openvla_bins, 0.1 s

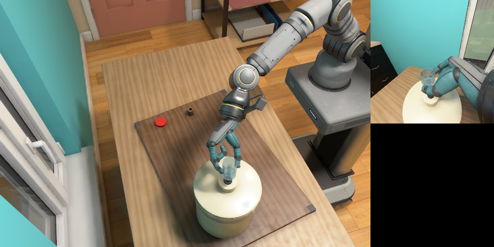R 103 103 774, 30 95 7, -93 31 -19, 18, tips 13 18 104, 13 59 105, 5 38 52. Base. Camera 1742, -5 -62 -78

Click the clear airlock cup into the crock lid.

128 131 131 127 127 129 9 128 128 128 128 128 128 128 128 128 128 128 128
